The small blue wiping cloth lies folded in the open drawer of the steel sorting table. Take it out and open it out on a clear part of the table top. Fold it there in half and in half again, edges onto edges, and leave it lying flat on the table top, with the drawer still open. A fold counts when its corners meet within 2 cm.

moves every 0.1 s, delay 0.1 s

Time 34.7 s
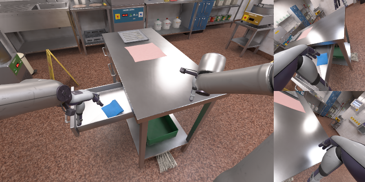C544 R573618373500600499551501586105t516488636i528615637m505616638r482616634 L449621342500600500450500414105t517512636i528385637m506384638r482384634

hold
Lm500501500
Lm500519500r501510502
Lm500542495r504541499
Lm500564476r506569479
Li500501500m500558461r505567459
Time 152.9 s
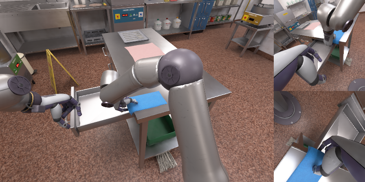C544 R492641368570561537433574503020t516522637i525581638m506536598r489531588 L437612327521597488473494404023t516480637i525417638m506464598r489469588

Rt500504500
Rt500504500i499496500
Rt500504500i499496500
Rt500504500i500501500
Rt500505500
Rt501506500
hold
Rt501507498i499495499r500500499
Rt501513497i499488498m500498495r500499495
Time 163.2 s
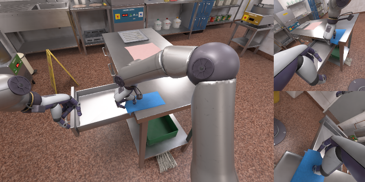C544 R488638367532592524406534494021t516521637i525582638m506536599r489531589 L437612327521597488473494404023t516480637i525417638m506464598r489469588

R504502501t501495500
R505502501
R506501501501500500500
R505501501501500499500
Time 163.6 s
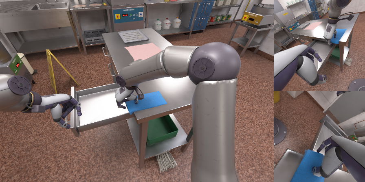C544 R490639367532592525406534494028t516516637i526585638m506536599r489531589 L437612327521597488473494404023t516480637i525417638m506464598r489469588

R503503500502500494500
R500504498503500488500
R499504497504500485500
R500505497505499483500t501501500
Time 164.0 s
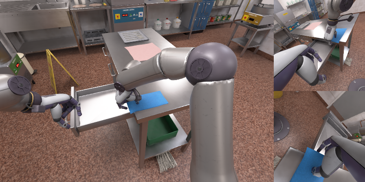C544 R491640367545585528412548496028t517516637i526585638m506536599r489531589 L437612327521597488473494404023t516480637i525417638m506464598r489469588

R500505497506499483500t500501500
R500505498506500483500t500501500
R501504498506500484500
R501503499505500485500
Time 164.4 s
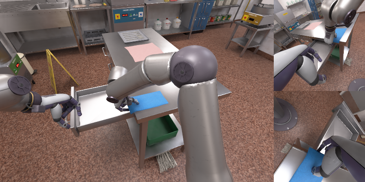C544 R493641367565567536428569501027t517516637i526585638m506536599r489531589 L437612327521597488473494404023t516480637i525417638m506464598r489469588

R501502500503500491500
hold
hold
hold
R498498499t499505500i499495500
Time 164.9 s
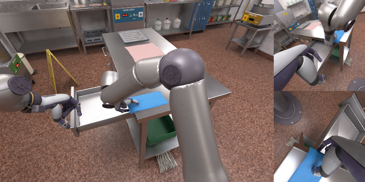C544 R493641367570561537433574503027t517517637i526585638m505536599r489531589 L437612327521597488473494404023t516480637i525417638m505464598r489469588

R496497499
R496496499t500505500i500495500
R497496499t500504500i499495500
R497496499t500504500i499495500
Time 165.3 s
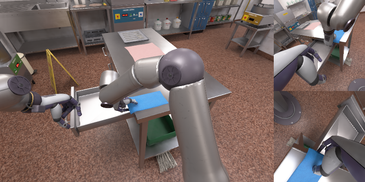C544 R492640366570561538433574503019t516522637i525580638m505536599r489531589 L437612327521597488473494404023t516480637i525417638m506464598r489469588

R498497500t500504500i500495500
R498497500t500504500i499495500
R497498500t500504500i500495500
R497498500t500504500i500495500
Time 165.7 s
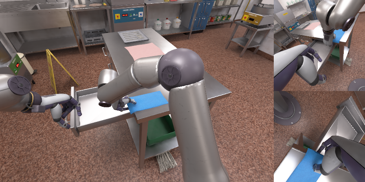C544 R491638366570561538433574503011t517526637i524573638m505536599r489531589 L437612327521597488473494404023t516480637i525417638m505464598r489469588

R498499500t500504500i500494500
R498499499t500504500i500494500
R498499499t500505500i500494500
R498499500t500505500i500494500
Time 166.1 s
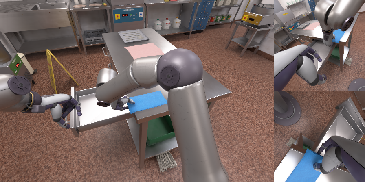C544 R490638366570561537433574503003t517531637i524566638m506536599r489531589 L437612327521597488473494404023t516480637i525417638m506464598r489469588

R499499500t500505500i500494500
R499499500t500505500i500494500
R498498500t500505500i500494500
Rt499505500i499494499
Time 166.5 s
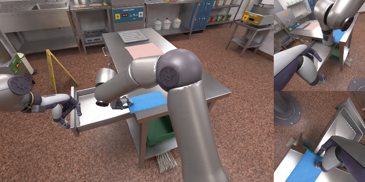C544 R489637366570561537433574503000t517537637i523558639m505536599r489531589 L437612327521597488473494404023t516480637i525417638m506464598r489469588

Rt499506500i499494499
Rt499507500
Rt500509499
Rt500511498
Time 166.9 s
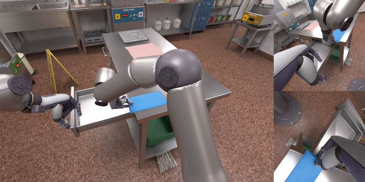C544 R489637366570561538433574503000t517538639i523554638m506537600r489531589 L437612327521597488473494404023t516480637i525417638m505464598r489469588

Rt500510497i500495498m500499498r500500499
Rt500515495i499489495m500498495r500499496
Rt501521492i499482492r500498495
Rt501522493i498482492m500498495r500499495
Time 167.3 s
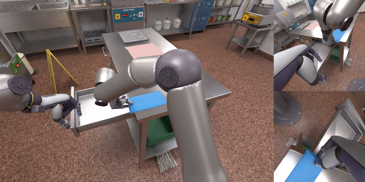C544 R489637366570561537433574503000t517539638i523555638m506537598r489530585 L437612327521597488473494404023t516480637i525417638m506464598r489469588

Rt501522493m500498495r500499495
Rm500498495r500499495
R501497501499500502500m500498495r500499495
R503490501498500506500m500498495r500499495
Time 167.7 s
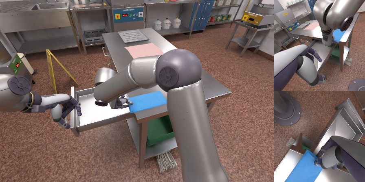C544 R489636366569562537433574503000t517539638i523554638m505536596r489529579 L437612327521597488473494404023t516480637i525417638m506464598r489469588

R505483501498500509500m500498495r500499495
R506480502497500511500m500498495r500499495
R507481503496500512500m500498495r500500495
R510481504496500513500m500498495r500500496
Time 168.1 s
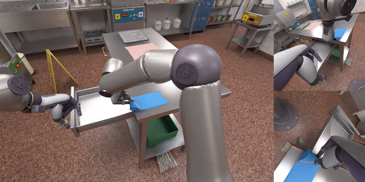C544 R491629367558574534422562499000t517540638i523554638m506536594r489528573 L437612327521597488473494404023t516480637i525417638m505464598r489469588

R512480504495501515500m500498495
R515480505495501516500m500498495
R516481506495500517500
R517483505494500517500m500498495
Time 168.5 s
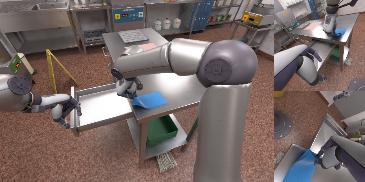C544 R496622368539588528409541495000t516540638i523554638m506535593r489528570 L437612327521597488473494404023t516480637i525417638m506464598r489469588

R517484506494500516500
R518486506494500516500m500498495
R518488506494500517500
R518490506494501517500m500498495
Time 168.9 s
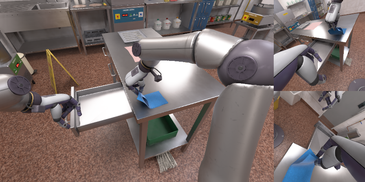C544 R502616370515597519402516492000t516540638i523554638m505535592r489528570 L437612327521597488473494404023t516480637i525417638m506464598r489469588

R519492506494501517500
R519495505495500516500
R519497506494500516500m500498495
R519499506494500517500
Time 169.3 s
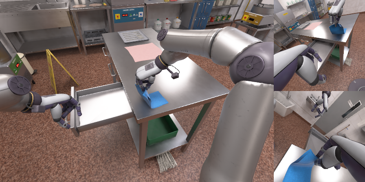C544 R509613373486599510401487493000t516540638i523554638m505535592r489528570 L437612327521597488473494404023t516480637i525417638m505464598r489469588

R520502506494500517500
R520504506494500517500
R520507506494500517500m500498495
R521510506494500517500
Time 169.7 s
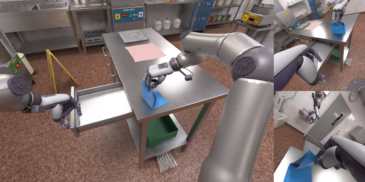C544 R516614375464593503407464495000t516540638i523554638m505535591r489528570 L437612327521597488473494404023t516480637i525417638m506464598r489469588

R522514507494500516500
R523518507494500516500m500498495
R521519506495499514500
R518518506497499511500
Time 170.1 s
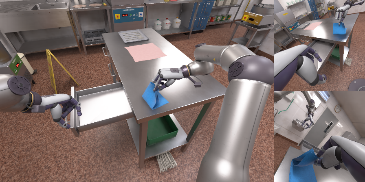C544 R525620377443582496418443498000t516540638i523554638m505534591r489528570 L437612327521597488473494404023t516480637i525417638m506464598r489469588

R511513504498500506500
hold
Rm500499495
R500500500500500500500
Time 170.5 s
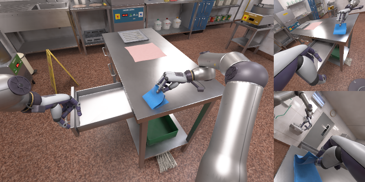C544 R528623379438578494422438499000t516540638i523554638m506534590r489528570 L437612327521597488473494404023t516480637i525417638m506464598r489469588

hold
Rm500499495
hold
hold
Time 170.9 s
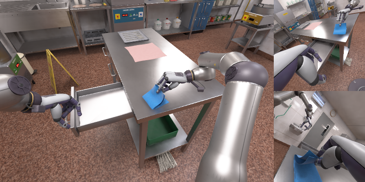C544 R528623379438578494422438499000t516540638i523554638m505534589r489528570 L437612327521597488473494404023t516480637i525417638m505464598r489469588

Rm500499495
hold
hold
Rm500499495
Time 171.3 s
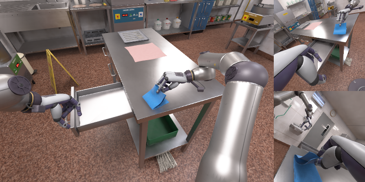C544 R528623379438578494422438499000t515540638i523554638m505535589r489528570 L437612327521597488473494404023t516480637i525417638m506464598r489469588

hold
hold
Rm500499495
hold
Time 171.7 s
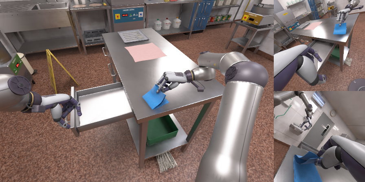C544 R528623379438578494422438499000t515540638i523554638m505535588r489528570 L437612327521597488473494404023t516480637i525417638m506464598r489469588

hold
Rm500499495
hold
Rm500499495
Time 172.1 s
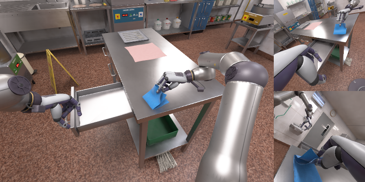C544 R528623379438578494422438499000t515540638i523554638m505535587r489528570 L437612327521597488473494404023t516480637i525417638m506464598r489469588

hold
Rm500499495
hold
Rm500499495
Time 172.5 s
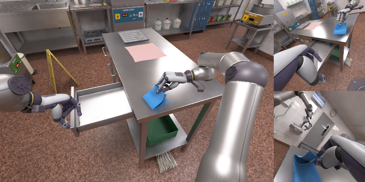C544 R528623379438578494422438499000t515540638i523554638m505535586r489528570 L437612327521597488473494404023t516480637i525417638m505464598r489469588

hold
Rm500499495
hold
hold
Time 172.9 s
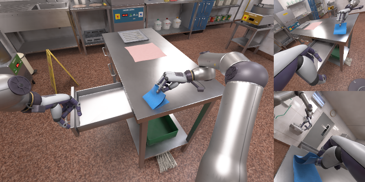C544 R528623379438578494422438499000t514541638i523554638m505535585r489528570 L437612327521597488473494404023t516480637i525417638m505464598r489469588

hold
hold
hold
hold
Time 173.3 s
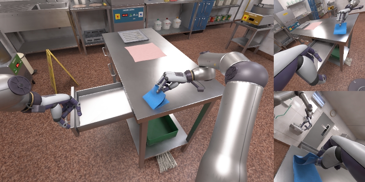C544 R528623379438578494422438499000t514541638i523554638m505535585r489528570 L437612327521597488473494404023t516480637i525417638m506464598r489469588

hold
hold
hold
hold
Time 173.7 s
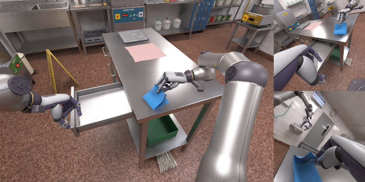C544 R528623379438578494422438499000t514541638i523554638m505535585r489528570 L437612327521597488473494404023t516480637i525417638m505464598r489469588

hold
hold
hold
hold
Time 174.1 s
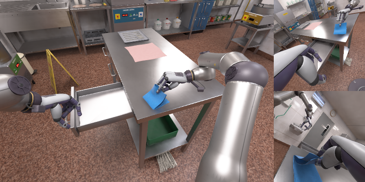C544 R528623379438578494422438499000t514541638i523554638m506535585r489528570 L437612327521597488473494404023t516480637i525417638m506464598r489469588

hold
hold
hold
hold
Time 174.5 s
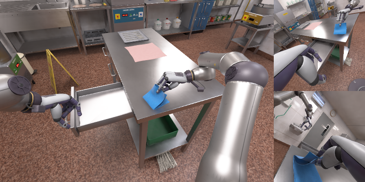C544 R528623379438578494422438499000t514541638i523554638m505535585r489528570 L437612327521597488473494404023t516480637i525417638m506464598r489469588

hold
hold
hold
hold
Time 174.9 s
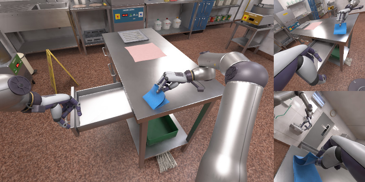C544 R528623379438578494422438499000t514541638i523554638m505535585r489528570 L437612327521597488473494404023t516480637i525417638m505464598r489469588

hold
hold
hold
hold
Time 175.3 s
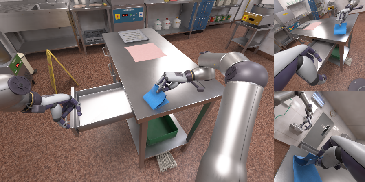C544 R528623379438578494422438499000t514541638i523554638m505535585r489528570 L437612327521597488473494404023t516480637i525417638m505464598r489469588

hold
hold
hold
hold
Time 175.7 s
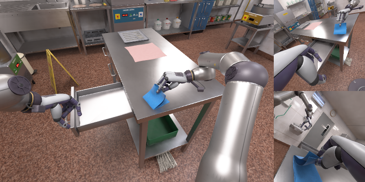C544 R528623379438578494422438499000t514541638i523554638m505535585r489528570 L437612327521597488473494404023t516480637i525417638m506464598r489469588

hold
hold
hold
hold
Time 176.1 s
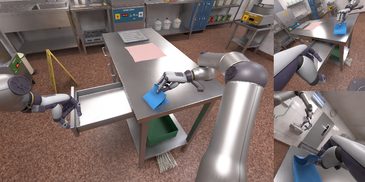C544 R528623379438578494422438499000t513541638i523554638m505535585r489528570 L437612327521597488473494404023t516480637i525417638m506464598r489469588

hold
hold
hold
hold
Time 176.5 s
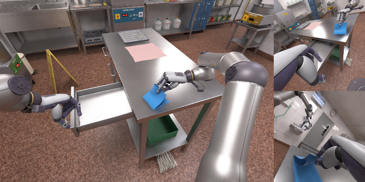C544 R528623379438578494422438499000t513541638i523554638m506535585r489528570 L437612327521597488473494404023t516480637i525417638m505464598r489469588

hold
hold
hold
hold
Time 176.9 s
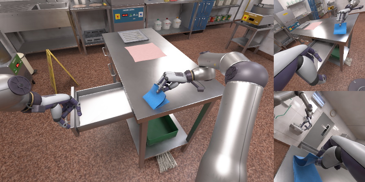C544 R528623379438578494422438499000t513541638i523554638m506535585r489528570 L437612327521597488473494404023t516480637i525417638m506464598r489469588

hold
hold
hold
hold
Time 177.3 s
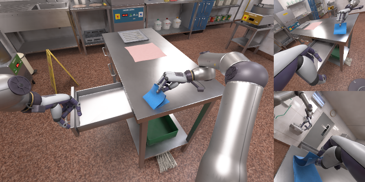C544 R528623379438578494422438499000t513541638i523554638m506535585r489528570 L437612327521597488473494404023t516480637i525417638m505464598r489469588

hold
hold
hold
hold
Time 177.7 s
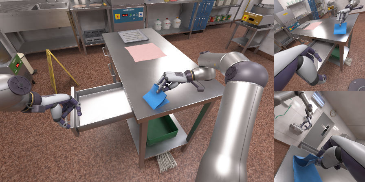C544 R528623379438578494422438499000t513541638i523554638m506535585r489528570 L437612327521597488473494404023t516480637i525417638m505464598r489469588

hold
hold
hold
hold
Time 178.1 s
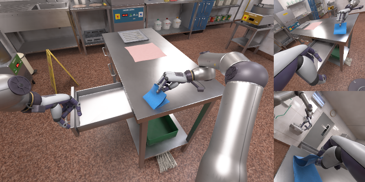C544 R528623379438578494422438499000t513541638i523554638m506535585r489528570 L437612327521597488473494404023t516480637i525417638m506464598r489469588

hold
hold
hold
hold
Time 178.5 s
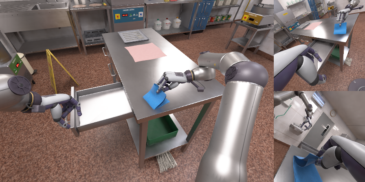C544 R528623379438578494422438499000t513541638i523554638m505535585r489528570 L437612327521597488473494404023t516480637i525417638m505464598r489469588

hold
hold
hold
hold
